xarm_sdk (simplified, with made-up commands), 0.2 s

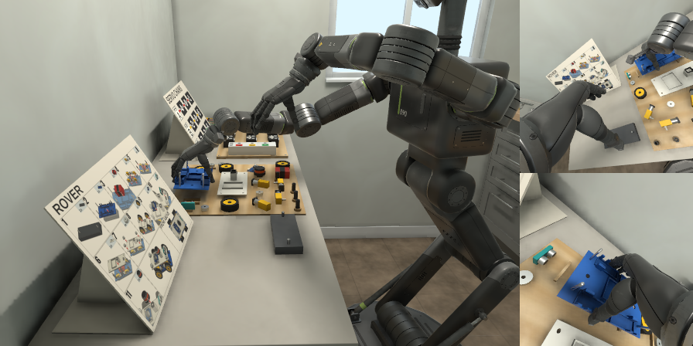R 701 -213 54, 5 0 -100, 99 -15 5, 96, tips 16 -15 122, 21 108 123, 4 107 125, -13 106 121, -28 102 104. L 476 -1 275, 0 0 -100, -100 0 0, 96, tips 15 12 123, 21 -106 124, 4 -106 125, -13 -107 122, -28 -104 102. Base. Camera 720 980 551, -19 -91 -38, -98 20 0
right.set_servo_cartesian([700.5, -212.8, 53.9, 177.3, -0.6, 81.7])
right.set_gripper_position(850)
right.move_thumb(15.7, -14.8, 122.1)
right.move_index(21.1, 108.2, 123.1)
right.move_middle(4.1, 106.6, 125.0)
right.move_ring(-13.1, 105.7, 120.9)
right.move_little(-28.3, 101.6, 103.8)
left.set_servo_cartesian([475.6, -1.3, 274.6, 179.8, 0.0, -89.9])
left.set_gripper_position(850)
left.move_thumb(15.1, 12.0, 123.1)
left.move_index(21.1, -105.7, 124.2)
left.move_middle(4.0, -106.2, 125.3)
left.move_ring(-12.5, -106.9, 121.5)
left.move_little(-28.1, -104.4, 102.2)
base.move(0.0, 0.0, 0.0)

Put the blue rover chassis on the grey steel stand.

right.set_servo_cartesian([669.7, -211.0, 85.1, 169.7, -2.6, 89.4])
right.set_gripper_position(819)
right.move_thumb(13.7, 11.1, 127.1)
right.move_index(21.0, 94.8, 127.1)
right.move_middle(4.0, 98.9, 125.9)
right.move_ring(-12.0, 100.8, 121.9)
right.move_little(-28.3, 101.5, 103.9)
left.set_servo_cartesian([474.2, -2.8, 275.1, 179.8, 0.1, -90.0])
base.move(0.2, -0.1, 0.0)
